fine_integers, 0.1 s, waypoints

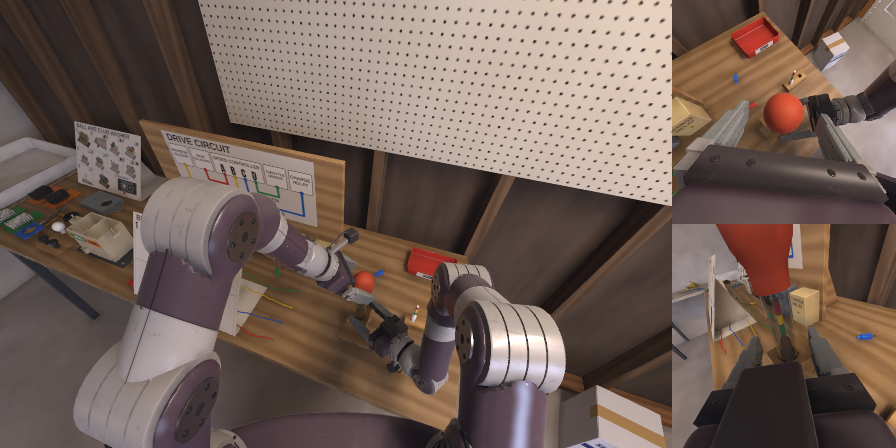R 428 -75 148, 78 62 -14, 62 -78 -1, 66. L 433 -56 287, 21 -61 -76, -94 -33 0, 94. Base. Camera 25 0 882, 72 0 -70, 0 -100 0
42767,-7502,14842,-19780,-6825,-17118,6600,43299,-5640,28667,21431,-15113,7860,9400,0,0,0

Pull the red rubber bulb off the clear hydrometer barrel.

45366,-5501,14642,-19948,-6770,-17133,6600,44099,-8040,25867,21534,-15050,8065,9400,23,-26,11
